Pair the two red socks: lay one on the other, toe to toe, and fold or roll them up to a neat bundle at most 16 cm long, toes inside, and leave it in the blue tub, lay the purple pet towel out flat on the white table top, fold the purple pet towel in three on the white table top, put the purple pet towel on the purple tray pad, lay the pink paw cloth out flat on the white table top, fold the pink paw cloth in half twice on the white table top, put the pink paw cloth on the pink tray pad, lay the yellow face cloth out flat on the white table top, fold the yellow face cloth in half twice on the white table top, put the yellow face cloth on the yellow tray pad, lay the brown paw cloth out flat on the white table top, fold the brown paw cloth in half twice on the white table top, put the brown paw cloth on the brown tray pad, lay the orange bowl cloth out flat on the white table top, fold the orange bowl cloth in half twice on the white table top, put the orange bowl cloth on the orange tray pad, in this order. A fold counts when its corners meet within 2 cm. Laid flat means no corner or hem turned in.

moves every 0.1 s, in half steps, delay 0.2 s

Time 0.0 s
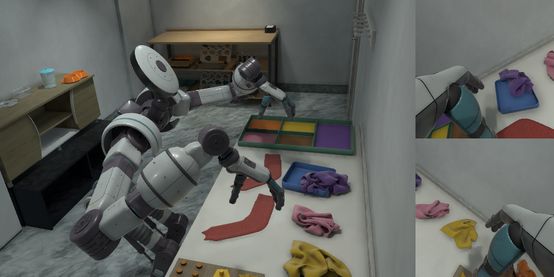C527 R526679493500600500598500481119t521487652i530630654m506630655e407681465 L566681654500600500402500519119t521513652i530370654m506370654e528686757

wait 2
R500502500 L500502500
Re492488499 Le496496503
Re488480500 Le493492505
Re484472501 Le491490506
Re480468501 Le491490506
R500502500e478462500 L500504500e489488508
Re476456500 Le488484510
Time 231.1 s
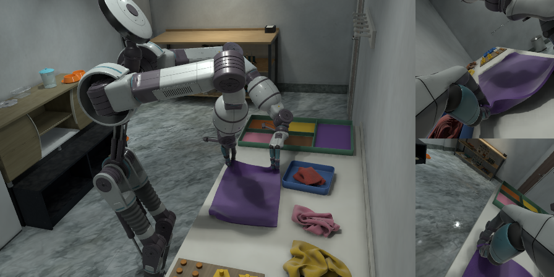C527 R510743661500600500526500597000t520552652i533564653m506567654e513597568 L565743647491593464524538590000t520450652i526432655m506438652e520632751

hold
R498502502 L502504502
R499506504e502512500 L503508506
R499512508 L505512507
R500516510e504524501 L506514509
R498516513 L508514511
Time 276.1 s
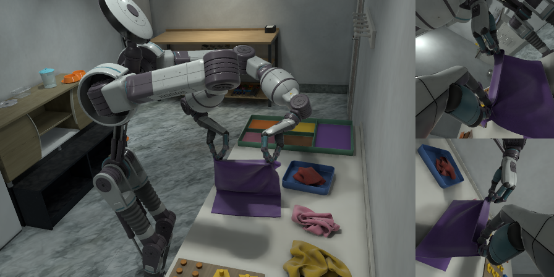C527 R496699598490584447594490467000t524552652i534572655m505568653e506591547 L553699585489584447593527524000t523449652i531428655m505432654e535629710

hold
L503500504498500500500
hold
L502500498
L501500496
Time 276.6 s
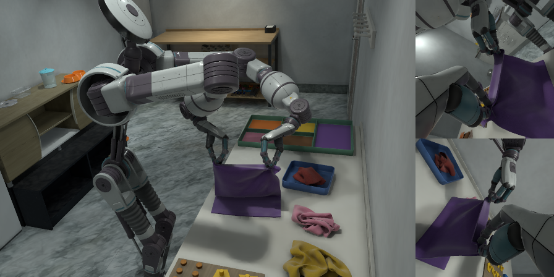C527 R495700597490584446594490467000t524552652i534572655m505568653e506592546 L552701583489584447593527524000t523449652i531428655m505432654e535630708

hold
hold
R498500500
hold
hold
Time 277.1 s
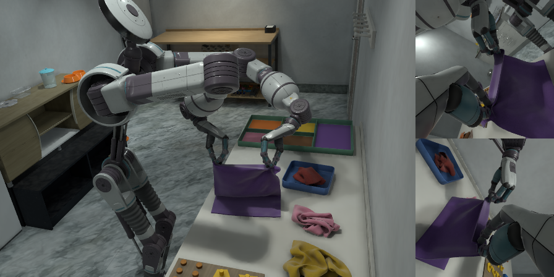C527 R495700596490584447594490467000t524552652i534572655m505568653e506592546 L552701583489584447593527524000t523449652i531428655m505432654e535630708

hold
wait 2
R496504490e496484503 L500500488
R495508481e493474505 L498500476
R493512471e492468503 L494502465
R490520465 L493510459
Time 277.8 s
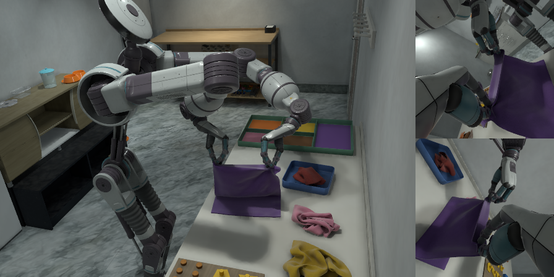C527 R495701595490584446594490467000t524552652i534572655m505568653e505589547 L552701582489584447593527524000t523449652i531428655m505432654e535630706

R492526463e495504481 L492520457
R494530463 L497522460
R492536465 L496532464
R491542469 L495546468
R491544471 L495550470
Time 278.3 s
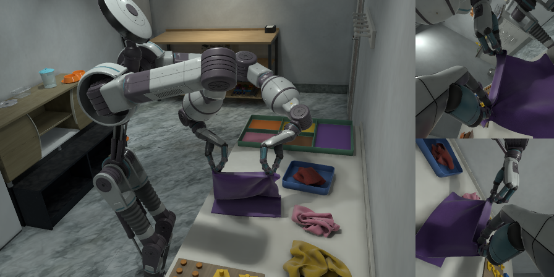C527 R494707586490584446594490467000t524552652i534572655m505568653e504590543 L550704572489584447593527524000t523449652i531428655m505432654e535633697

R493544471 L497550472
R493544471e497542472 L499550472
R491544473 L498550474
R492546477 L498550478e495524472
R493542485 L500546486
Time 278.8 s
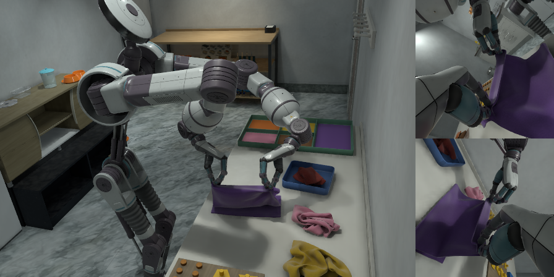C527 R492718579490584446594490467000t524552652i534572655m505568653e504600538 L549717565489584447593528524000t523449652i531428655m505432654e534642688

R497528492 L501528494
hold
hold
L500502500
R496502499
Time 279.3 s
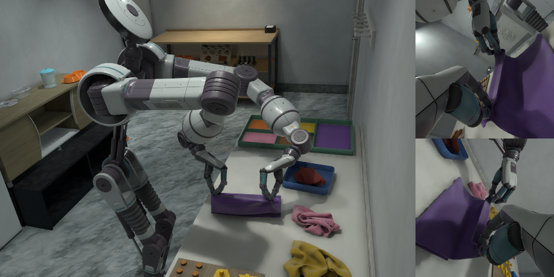C527 R492725576490584446594490467000t524552652i534572655m505568653e504605537 L549725562489584447593527524000t523449652i531428655m505432654e534645685

hold
hold
hold
R499506504506500501500 L503506506504500497500
R500514510510500500500 L504514511510500496500
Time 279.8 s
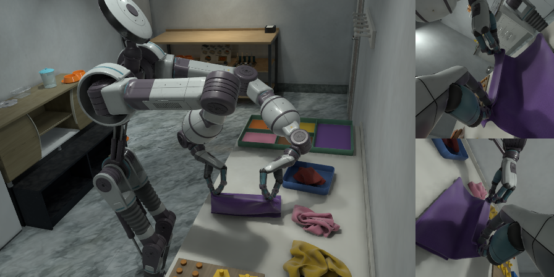C527 R492725576490584446594490467000t524552652i534572655m505568653e504605537 L549725562489584447593527524000t523449652i531428655m505432654e534645685

R499524516514500498500 L505524515516500497500
R501532520520500497500 L506530521520500497500
R502534524524500496500 L506532525521500494500
R502532526524500496500e481538461 L509532529523500494500
R503532530526500496500e472554446 L507532531524500496500
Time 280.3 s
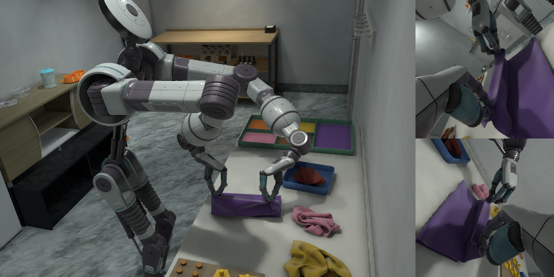C527 R492731580492590457594492466000t524551652i534572655m505568653e503610532 L549731566491590457594522527000t523449652i531428655m505433654e534642683

R504532532526500496500e465566437 L508530533525500494500
R502532532526500496500e460570436 L508530535525500494500
R503528532526500496500e457568440 L510526537523500494500
R504528534526500496500e456570443 L509528539524500496500
R504526534526500496500e454572447 L511526541524500496500
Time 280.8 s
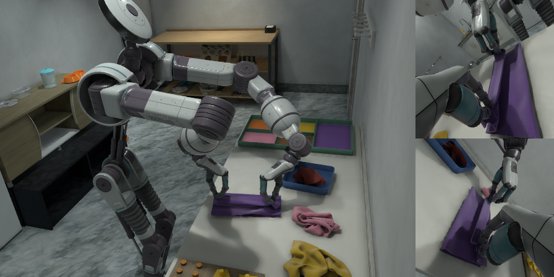C527 R494739589495597476593496464000t524551652i534572655m505568653e495625519 L551739576496597476594512531000t523450652i531428655m505433654e534638679

R505522532523500494500e451566452 L513518538523500494500
R503520530521498494500e452562458 L508518537521500494500e498492490
R502514526517498495500e458550467 L507512529517500495500
R499514518514500498500 L504512524514500498500e500510500
R500506510510500498500e481522483 L506506513
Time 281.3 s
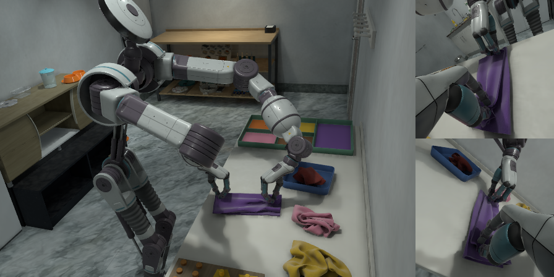C527 R496744598499600495593499464000t524551652i534572655m505568653e484641509 L553744586499600495595502532000t523450652i531428655m505433653e535636677

R499504504 L505506507504500499500
hold
L502502502
hold
hold
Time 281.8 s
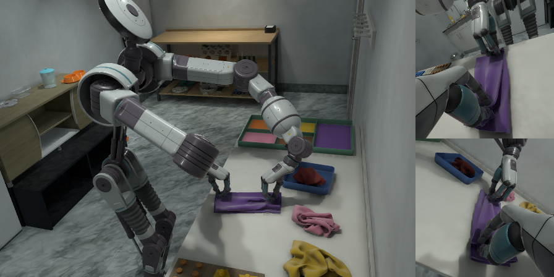C527 R497745601500600500593500464000t524551652i534572655m505568653e482644507 L554745589500600500595500533000t523450652i531428655m505433653e535637677

R498496498e490506492 L502496502
R496490499e481510485 L502490502
R495482497e479508481 L502482502
R495480495e479504481 L500476502
R495482497 L501478504
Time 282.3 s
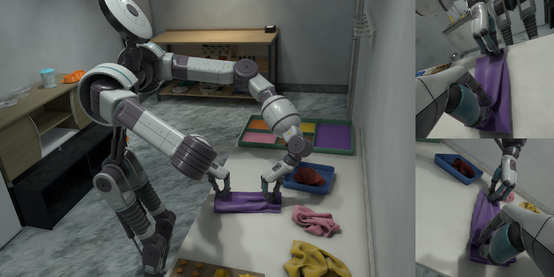C527 R497743600501600500593500464000t524551652i534572655m505568653e480645505 L554743589500600500595500533000t523450652i531428655m505433653e535635678

R497482496 L505478503
R498486498 L505484505
R498492498 L505490507
R496496501 L504494513
L507494517
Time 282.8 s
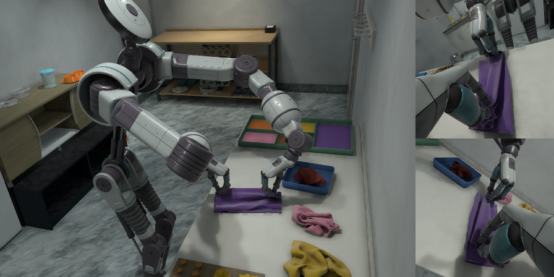C527 R496739600501600500593500464000t524551652i534572655m505568653e478644502 L554739590500600500595500533000t523450652i531428655m505433653e535632680

R494500503 L507496517
L507498515
hold
hold
hold
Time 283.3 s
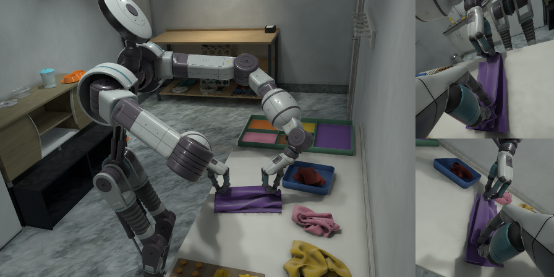C527 R496739600501600500593499464000t524551652i534572655m505568653e478644503 L555738594500600500595500533000t523450652i531428655m505433653e536631683

hold
R495492497496500503500 L502488498496500501500
R495480493490500504500 L501474494492500501500
R494470489487500504500 L500462490486500500500
R494466487483500505500e523474516 L498458486482500501500
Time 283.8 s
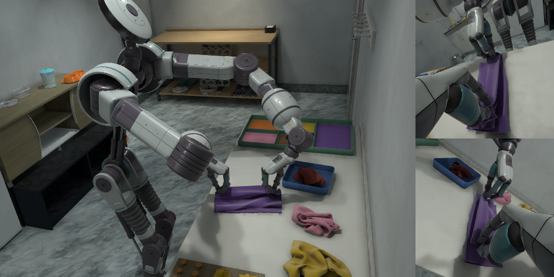C527 R496737599500600497593499464000t524551652i534572655m505568653e479643503 L555736593499600497594502533000t523450652i531428655m505433653e536630685

R493464481479500506500 L499460482478502504500
R492468479477500506500 L500466476476502504500
R494476475477500506500 L498476474476500504500
R493486473477500506500 L497484470478500504500
R490494465479500506500e515486514 L494498466480500503500
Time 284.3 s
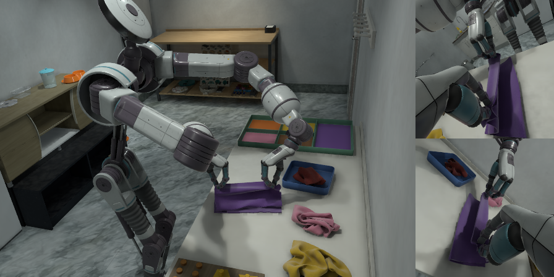C527 R495728594496598480593496464000t524551652i534572655m505568653e484637507 L554726587496598479594510531000t523450652i531428655m505433654e536631692

R489502459481500505500 L494512463480500503500
R489506459483500505500 L493522461482500503500
R491510461482500503500 L494528463484500503500
R494514477490500502500 L498530476
R497520494500500502500e498506498 L501530494500500498500
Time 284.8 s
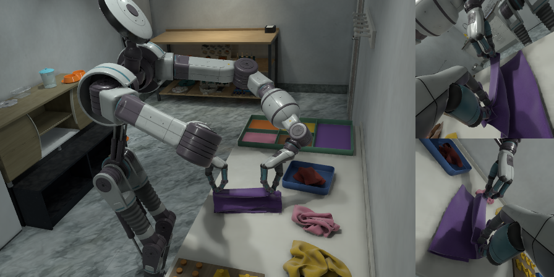C527 R493728584493593464593493465000t524552652i534572655m505568653e485635508 L551729577493593464594518529000t523449652i531428655m505433654e535640690

R500528512510500500500 L504528510510500496500
R502534524516500497500 L505528519516500497500
R501536528520500497500 L506528525520500497500
R503534528522500496500e486520492 L506524525521500494500
R503530528524500496500 L506520523523500494500
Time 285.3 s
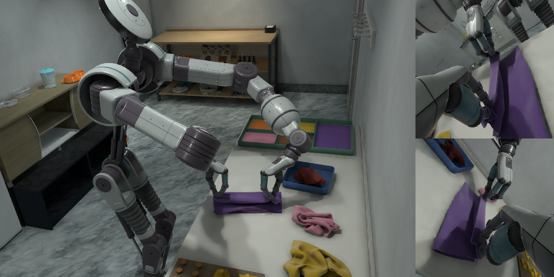C527 R494736587495596472593495465000t524552652i534572655m505568653e484640507 L552737580494596472594515530000t523449652i531428655m505433654e535642687

R503524528522500496500 L506516523521500494500
R500518522518500497500 L503514520517500495500
R499512518514500498500 L503510516514500498500
R500506510510500498500 L504504510508500499500
hold
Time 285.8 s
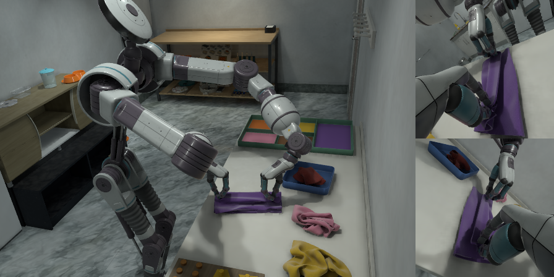C527 R495741594498599488593498464000t524552652i534572655m505568653e481644505 L553741585498599488594506532000t523450652i531428655m505433653e535638683

hold
hold
R496504503502500500500 L502500502504500497500
R497506507504500499500 L503502504506500497500
R500510510506500499500 L503504508508500499500
R498512513508500499500e498506498 L506506509508500499500
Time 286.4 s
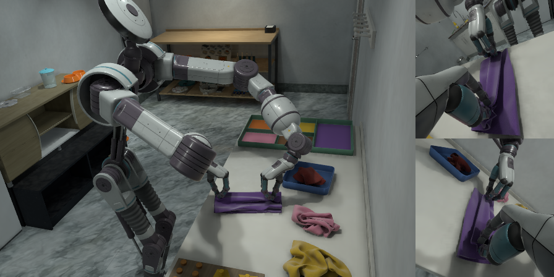C527 R495742596499600491593498464000t524551652i534572655m505568653e480645505 L553742587499600491594504532000t523450652i531428655m505433653e535637682

R499512516510500500500 L506506509508500499500
R499512516510500500500 L506504509510500496500
R498512513508500499500 L506504509508500497500
R497508509506500499500 L505502505506500499500
L505502503504500499500
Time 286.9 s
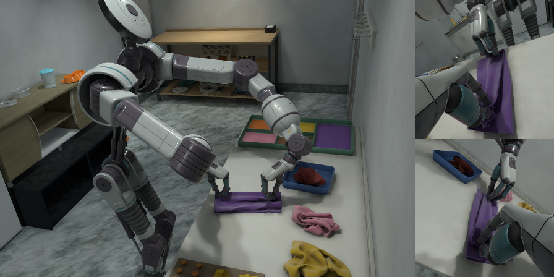C527 R496745600500600498593500464000t524551652i534572655m505568653e479647505 L554743589500600498594501533000t523450652i531428655m505433653e535636680

hold
R496502501
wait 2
L506500501t501484493i498514494m501501498
L509500503t499506499i499497498m500488500
L511500504t499521501i499486499m500481501
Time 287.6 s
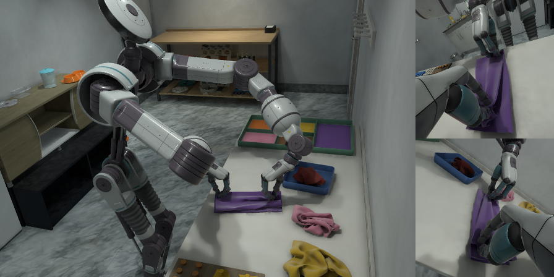C527 R496745601500600499593499464000t524551652i534572655m505568653e479648505 L554743590500600500594500533000t523450652i531428655m505433653e535636679

L511500504t498525502i499485499m500483501
Ri495478491 L507500503t499519502i499484500m500488501
Rt502526488 L506502501t500507500i500494500e501494494
L506500501t500501500i500499500m500498500
L505500503i500502500
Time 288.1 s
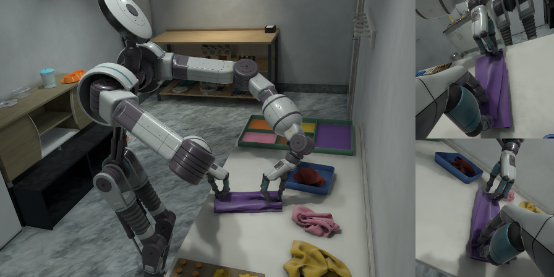C527 R496745601500600500593500464000t522551652i530571655m505568653e479648505 L556743591500600500594500533041t521472653i529410654m506412654e535636679

L505492503
Ri501477490 L505484503500502500500
L503470504500512500500
L501462504500524500500
L500458502500530500500
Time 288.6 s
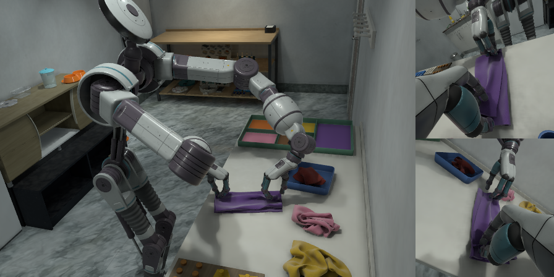C527 R496745601500600500593500464000t521551652i528572655m505568653e479648504 L558741591500600500595500531041t521473653i529411654m505411654e535633679

L500460502502532500500
L502464502502532500500
L500472502502528500500
L498488502500516502500
L500496502
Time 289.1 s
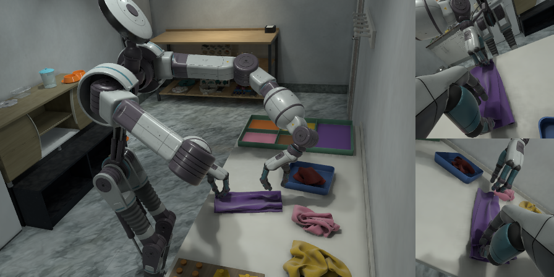C527 R496745601500600500593500464000t521551652i529572655m505568653e479648504 L558731592501600500600499505041t521472653i529412654m506411654e535628674

hold
L500500500502500500500
Lt500499500m500501500
L496506503500502500500t500498500
L493514505500506498500t501493499i500503500m500502500
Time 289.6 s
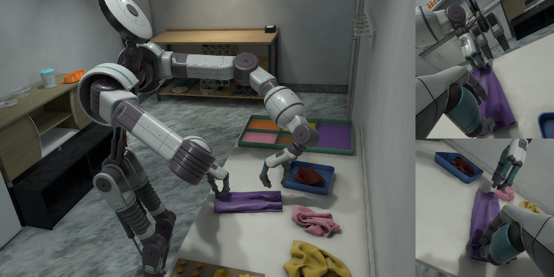C527 R496745601500600500593500464000t521551652i529572655m505568653e479648504 L558730593500600500600500500041t521472653i529412654m505411654e535628673

L490524510500508500500t500499500i500502500
L487528508500510500500t500497500
L485534509500510500500t500492498i500505499m500504499
L485536507500510500500t500501500i500501500m500501500
L487538506500508500500t500499500i500501500m500501500
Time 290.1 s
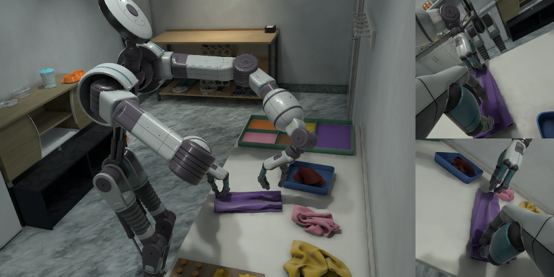C527 R496745601500600500593500464000t521551652i529572655m505568653e479648504 L556735594500600500600500494035t522468653i529414654m506413654e535631673

L487538504t500505501i500498501m500499501e496530499
L490538502t500503501e495540505
L496536501
L500530502
L502520500
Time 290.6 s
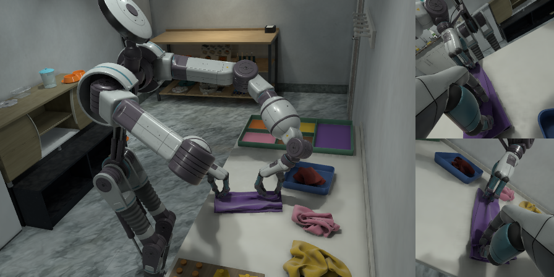C527 R496745601500600500593500464000t521551652i529572655m505568653e479648505 L552745595500600500599500489034t522469653i529414655m505415655e534639673

hold
L500512502i501501500
L502512502
Lm501500501
Lt500498500i500502500m501499501
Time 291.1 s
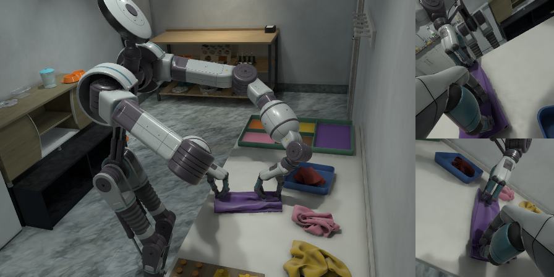C527 R495745601500600500593500464000t521551652i529572655m505568653e479648505 L552747595500600499599500489034t521470653i530415655m505415654e533640673

Lt500495499i500503499m500501500
Lt501483496i499510497m500504499
Lt502472492i499517495m500508498
Lt503472491i499517495m500509498
Lt502480493i500513496m500509498
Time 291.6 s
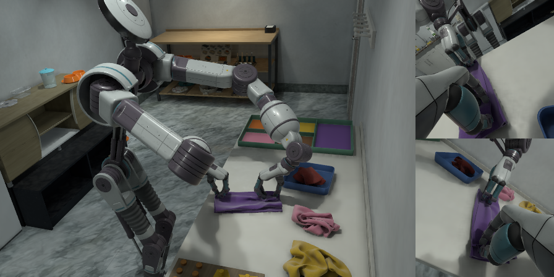C527 R495745601500600500593500464000t521551652i529572655m505568653e479648505 L552748595499600499599501489015t522456650i529424652m506417653e533640673

Li500511497m500508499
Lt501487495
Lt501486495i500512497m501506500
Lt502485494i500513496m501506500
Lt502484493i500514495m500507499
Lt502483493i499515495m500507499
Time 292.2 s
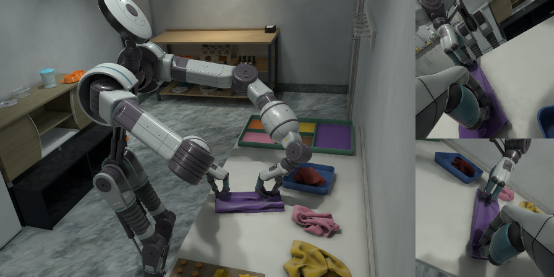C527 R495745601500600500593500464000t521551652i529572655m505568653e479648505 L552748595499600499599500489000t523447649i530428652m506425652e533640673

hold
Li499515495m500507499
Lt503482492i500516494
Lm500507498
Lt503481492i500516494m501507498
hold
hold
Lt503480492i498516494m500508498
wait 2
L504504499t503479491i499517493m500509497
L504498501i500518493
L506490501
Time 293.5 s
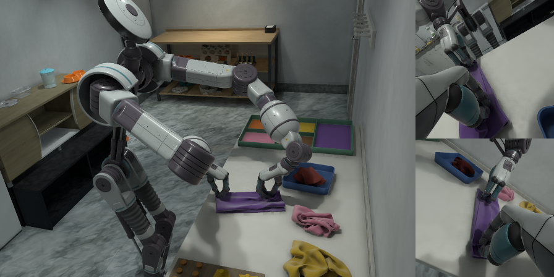C527 R495745601500600500593500464000t521551652i529572655m505568653e479648505 L552748596499600499599500489000t521447650i529430654m506428653e533640673

L507484503m501509497
L505480505t504478490
L505476507i498516493m501509497
L506476509
L506478509
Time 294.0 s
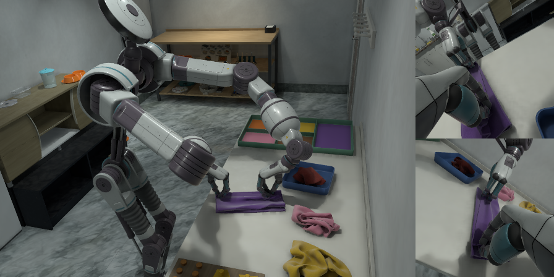C527 R496745601500600500593500464000t521551652i529572655m505568653e479648504 L553744596500600500599500489000t521445650i531437652m505429654e534637675

L504486510
L505488507
hold
hold
hold
